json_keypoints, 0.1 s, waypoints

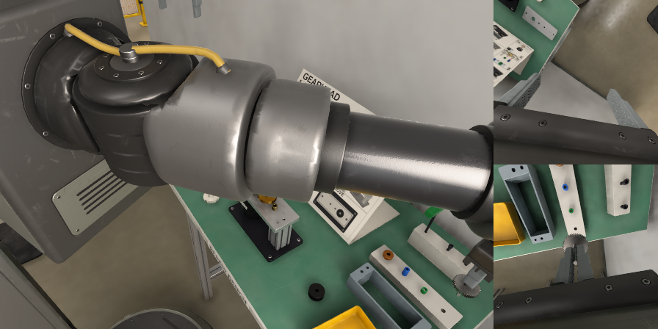R 396 -648 981, 0 0 -100, 92 -40 0, 7. L 582 188 1257, 0 0 -100, 0 100 0, 110. Base. Camera -92 -473 1554, 61 41 -68, 55 -83 0
{"right": {"points": [396.5, -648.1, 1101.3, 383.9, -642.7, 981.3, 408.8, -653.7, 981.3]}, "left": {"points": [582.3, 187.7, 1376.6, 582.3, 252.7, 1256.6, 582.3, 122.7, 1256.6]}, "base": [0.0, 0.0, 0.000]}

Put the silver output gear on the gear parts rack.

{"right": {"points": [396.3, -649.0, 1086.3, 387.2, -644.2, 966.3, 405.5, -652.2, 966.2]}, "left": {"points": [582.3, 188.5, 1376.2, 582.3, 253.5, 1256.2, 582.3, 123.5, 1256.2]}}
